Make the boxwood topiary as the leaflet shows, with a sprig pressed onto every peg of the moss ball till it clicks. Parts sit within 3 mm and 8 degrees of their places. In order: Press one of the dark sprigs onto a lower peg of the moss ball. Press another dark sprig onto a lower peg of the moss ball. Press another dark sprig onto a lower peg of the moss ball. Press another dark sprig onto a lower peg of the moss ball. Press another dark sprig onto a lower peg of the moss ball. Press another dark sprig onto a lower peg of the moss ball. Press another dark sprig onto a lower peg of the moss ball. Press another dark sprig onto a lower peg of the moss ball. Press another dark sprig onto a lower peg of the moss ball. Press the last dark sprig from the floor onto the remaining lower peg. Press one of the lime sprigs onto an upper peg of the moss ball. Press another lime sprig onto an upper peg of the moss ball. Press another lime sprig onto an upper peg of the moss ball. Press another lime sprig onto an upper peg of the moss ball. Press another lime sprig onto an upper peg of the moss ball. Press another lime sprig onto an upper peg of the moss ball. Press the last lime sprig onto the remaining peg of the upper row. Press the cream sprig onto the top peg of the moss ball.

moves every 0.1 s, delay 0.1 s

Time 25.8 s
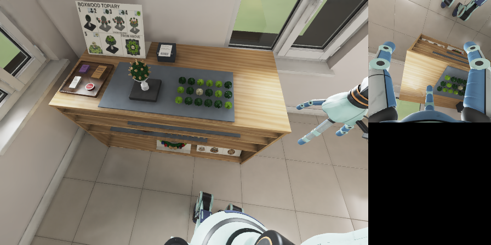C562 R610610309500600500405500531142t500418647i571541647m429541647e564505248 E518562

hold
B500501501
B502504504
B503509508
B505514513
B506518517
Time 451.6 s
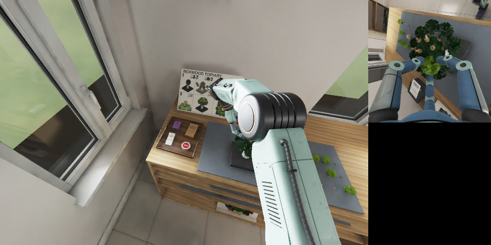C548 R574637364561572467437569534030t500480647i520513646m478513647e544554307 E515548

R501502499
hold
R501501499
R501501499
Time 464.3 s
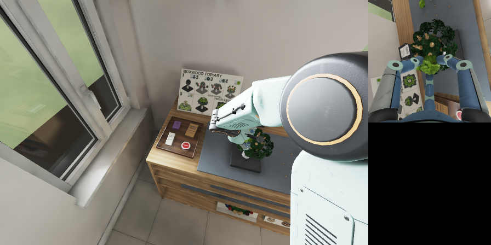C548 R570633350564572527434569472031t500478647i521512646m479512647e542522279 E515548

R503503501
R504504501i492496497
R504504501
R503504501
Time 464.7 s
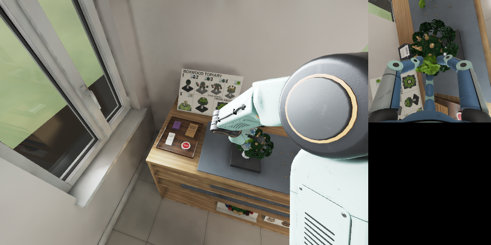C548 R571635351564572527434569472031t500478647i521512646m479512647e543522280 E515548

R503503502
R502502502
R502502501
hold
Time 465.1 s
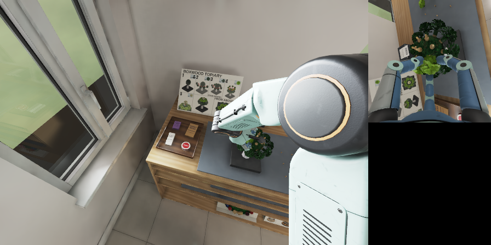C548 R572636351564572527434569472031t500478647i521512646m479512647e543523282 E515548

R501502500
R501502501
hold
R501501501
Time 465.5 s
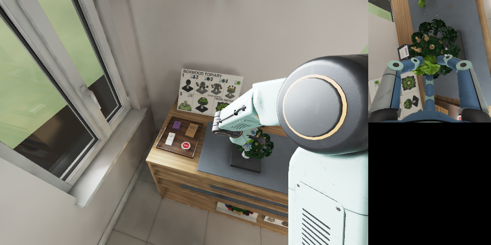C548 R573637352564572527434569472031t500478647i521512646m479512647e543523282 E515548

R501501500
R502501500
R502501500
R501502500
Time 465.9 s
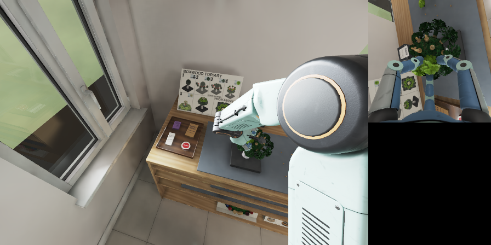C548 R573637352564572527434569472031t500478647i521512646m479512647e544524282 E515548

R501502501
hold
R502501500
R502501500
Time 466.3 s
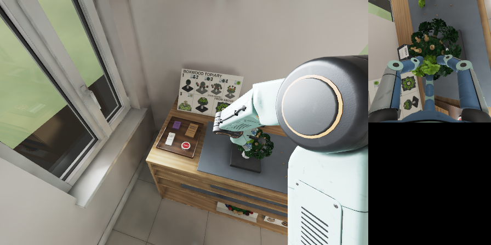C548 R574638352564572527434569472031t500478647i521512646m479512647e544524283 E515548

R502501500
R502501501t500507497i492495497m511495496
R502502500t500508497i491494496m512494495
Rt500509496i490493495m513493494
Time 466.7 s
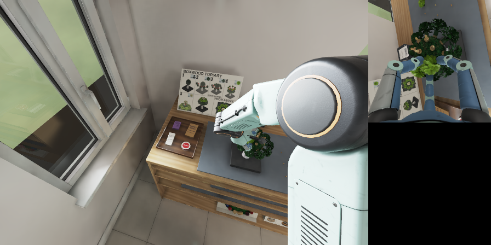C548 R574639352564572527434569472030t500478646i521512646m479512647e544524283 E515548

R501501500
R502501500
R502502500t500508497i490494496
R502502500
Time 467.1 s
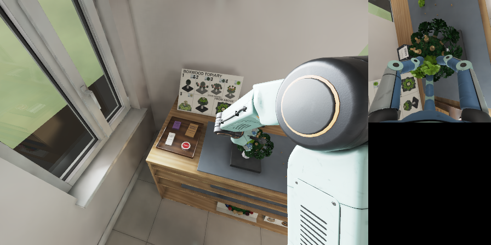C548 R575639352564572527434569472030t500479646i520512646m479512647e544525284 E515548

R502502500
hold
R501500500
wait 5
R500500500
hold
hold
hold
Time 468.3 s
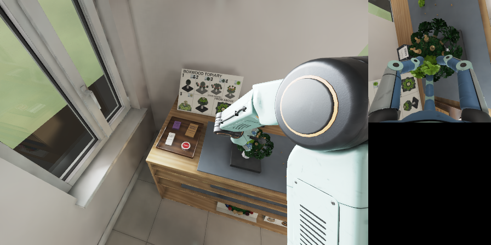C548 R574639353564572527434569472030t500479646i521512646m479512647e544525284 E515548

hold
Rt500504498i494496498m507496497
Rt500501500i499500500m501500500
Rt500498500i502501500m498501500
Rt500498500i502501500m498501500
Rt500498500
hold
Rt500495500i502501500m497502500
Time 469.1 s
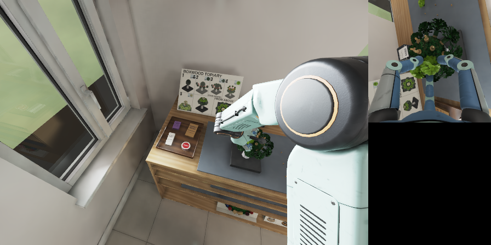C548 R574639353564572527434569472036t500476646i523514646m477513647e544525284 E515548

hold
R498499499t500496500i502501500
R496496498
R493492497i501500500
